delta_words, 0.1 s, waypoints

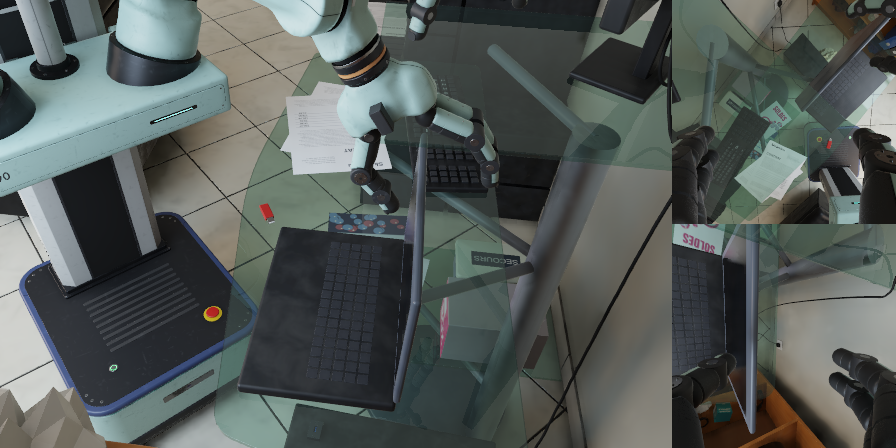R 134 489 572, 53 85 -7, 84 -53 -11, 111, tips 0 -68 177, 15 66 178, -15 66 178. L 188 360 791, 0 100 0, -79 0 -61, 152, tips 0 92 177, 15 -91 178, -15 -91 178. Camera 809, 1 70 71, 100 -2 0

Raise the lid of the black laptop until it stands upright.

R left 26 up 51 away 4 tipaway 0 open 27t500485500i500515500m500515500 L right 0 tipaway 0
